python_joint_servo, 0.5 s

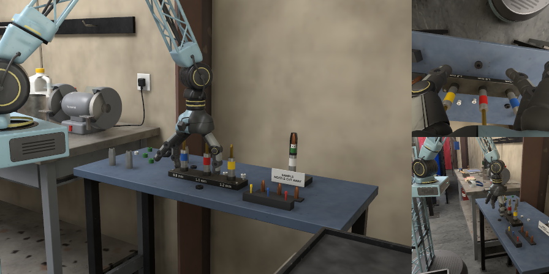R joints 22 31 2 123 -2 26 -126, 559 -186 84, 0 0 -100, -30 95 0, 116, tips 0 -73 176, 30 125 157, 0 66 178, -30 125 157. Torso joints 559. Camera -339 -1160 449, 68 70 -20, 72 -69 0
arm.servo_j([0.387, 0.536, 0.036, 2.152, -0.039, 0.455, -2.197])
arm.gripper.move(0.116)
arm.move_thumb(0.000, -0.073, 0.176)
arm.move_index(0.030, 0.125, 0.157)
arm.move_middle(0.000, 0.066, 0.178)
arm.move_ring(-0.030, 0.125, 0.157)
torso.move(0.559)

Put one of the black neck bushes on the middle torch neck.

arm.servo_j([0.383, 0.590, 0.040, 2.128, -0.041, 0.422, -2.187])
arm.gripper.move(0.081)
arm.move_thumb(0.000, -0.058, 0.176)
arm.move_index(0.030, 0.125, 0.156)
arm.move_middle(0.000, 0.045, 0.174)
arm.move_ring(-0.030, 0.125, 0.156)
